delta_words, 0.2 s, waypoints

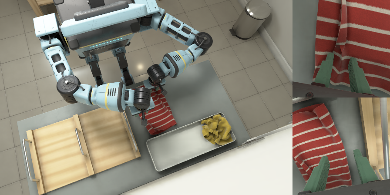R 17 1059 316, 0 100 0, -94 0 -35, 44. L 87 1181 491, 0 100 0, -94 0 -35, 27. Base. Camera 1205, 4 94 35, 100 -4 0

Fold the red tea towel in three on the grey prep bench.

R right 0 L down 1 close 10 B500500500
